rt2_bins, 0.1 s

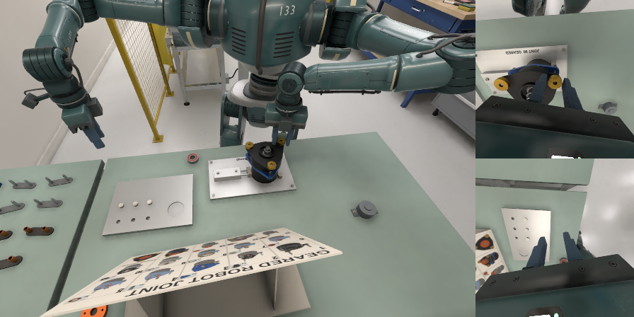R 450 -388 192, 1 0 -100, -80 -59 0, 33. L 282 104 127, 0 1 -100, -7 100 1, 31. Base. Camera 781 85 605, -63 -15 -76, -22 97 -1

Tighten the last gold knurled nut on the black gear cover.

0 128 128 128 128 128 128 178 128 128 128 128 128 101 221 128 128 128
